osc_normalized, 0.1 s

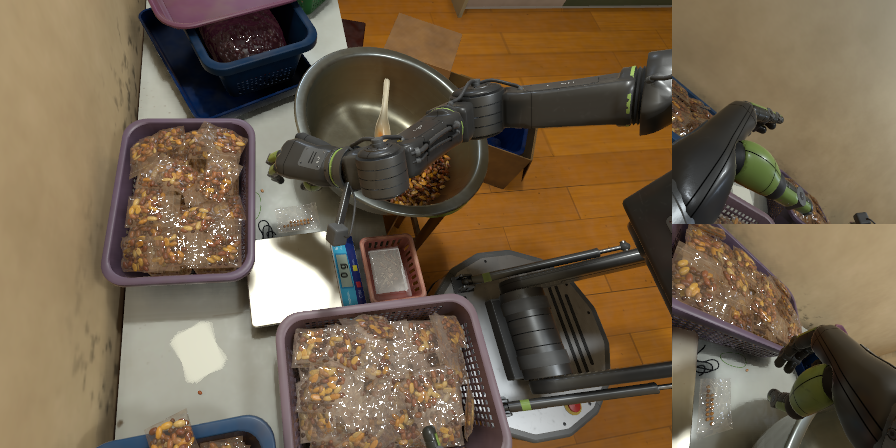R 605 -279 154, 6 -31 -95, 87 -45 20, 28, tips 15 25 124, 24 68 125, 6 68 125, -10 40 66, -21 39 60. L 538 164 275, 40 -91 13, -87 -42 -26, 96, tips 15 12 123, 21 -106 124, 4 -106 125, -13 -107 122, -28 -104 102. Camera 642 83 768, -15 -40 -90, -98 14 10

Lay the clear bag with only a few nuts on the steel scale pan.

[-0.002, 0.000, -0.063, -0.063, 0.080, 0.005, 0.42, 0.000, 0.000, 0.000, 0.000, 0.000, 0.000, 0.000, 0.000, 0.000, 0.000, 0.000, 0.000, 0.000, 0.000, 0.000, 0.000, 0.000, 0.000, 0.000, 0.000, 0.000, -1.00, 0.000, 0.000, 0.000, 0.000, 0.000, 0.000, 0.000, 0.000, 0.000, 0.000, 0.000, 0.000, 0.000, 0.000, 0.000]
